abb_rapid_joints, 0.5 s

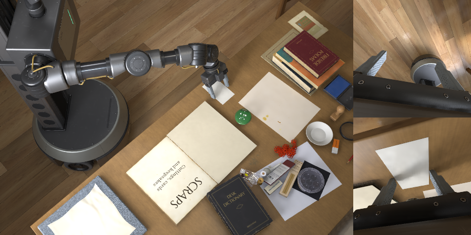R joints 92 -18 132 15 48 54 -69, 769 -135 765, 30 -30 -90, 70 71 0, 76. L joints 124 38 -122 84 -84 27 129, 564 387 902, 0 0 -100, 0 -100 0, 110. Torso joints 540. Camera 650 -1066 2364, -4 44 -90, 100 3 -3
T_ROB_R: MoveAbsJ [92.0,-18.1,131.9,15.3,47.8,54.2,-69.3], vmax, fine, tool0;
T_ROB_R: g_MoveTo 75.7;
T_ROB_L: MoveAbsJ [124.3,38.4,-122.3,83.7,-83.7,27.0,129.2], vmax, fine, tool0;
T_ROB_L: g_MoveTo 110.0;
Set_torso [540.4];

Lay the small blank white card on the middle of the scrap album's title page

T_ROB_R: MoveAbsJ [95.6,-18.3,132.8,16.7,50.9,55.2,-68.4], vmax, fine, tool0;
T_ROB_R: g_MoveTo 73.2;
